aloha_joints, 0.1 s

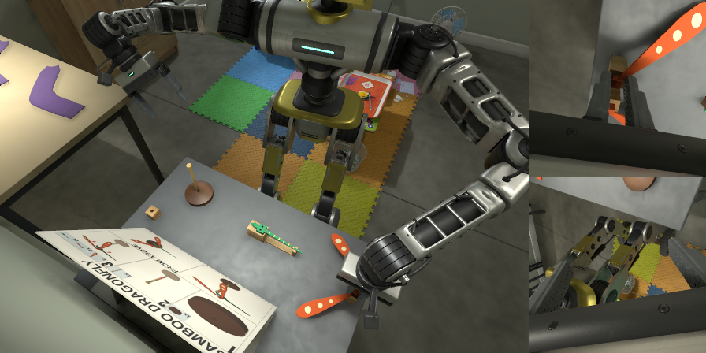R joints 131 113 -113 123 -62 98 -172, 258 -348 1016, 5 56 -83, 24 -81 -54, 109. L joints 84 42 -99 84 86 -76 33, 502 229 849, 1 -1 -100, -17 -99 0, 16. Torso joints 403. Base. Camera 726 102 1526, -54 -21 -82, -34 94 -1
[1.458, 0.730, -1.729, 1.467, 1.509, -1.323, 0.581, 0.14, 2.293, 1.974, -1.975, 2.148, -1.075, 1.712, -3.001, 0.99, 0.403, 0.000, 0.000, 0.000]

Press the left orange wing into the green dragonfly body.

[1.461, 0.733, -1.728, 1.474, 1.510, -1.327, 0.584, 0.14, 2.293, 1.974, -1.974, 2.148, -1.074, 1.712, -3.001, 0.99, 0.403, 0.000, 0.000, 0.000]
